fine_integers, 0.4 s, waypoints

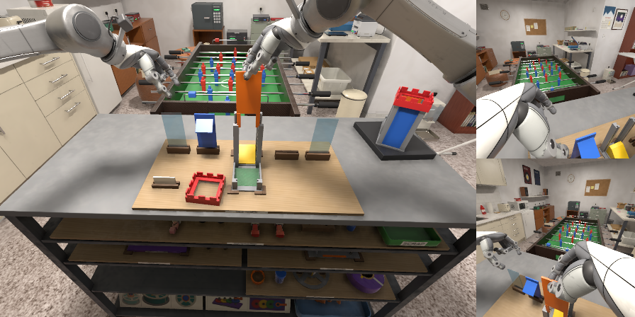R 672 -21 307, 0 56 -83, 100 6 3, 0, tips 18 46 133, 24 61 133, 6 60 131, -11 43 72. L 752 186 243, 1 -56 -83, -100 3 -3, 40, tips 12 -12 134, 16 -90 135, 7 -47 80, -11 -44 71. Camera 142 1 485, 78 0 -63, 0 -100 0
67224,-2114,30700,-18230,-19453,-5958,0,1787,4600,13324,2415,6129,13341,650,5990,13121,-1091,4337,7180,75249,18634,24264,18561,-19202,5953,4037,1225,-1180,13368,1645,-8952,13533,702,-4722,8049,-1089,-4371,7127

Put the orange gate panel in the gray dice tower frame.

67319,-2319,21649,-18155,-19312,-5960,0,2172,6729,12354,2285,5160,12946,592,5139,12678,-1093,4336,7190,75257,18624,24255,18563,-19202,5947,4079,1236,-1132,13370,1648,-9033,13539,703,-4724,8015,-1088,-4370,7136
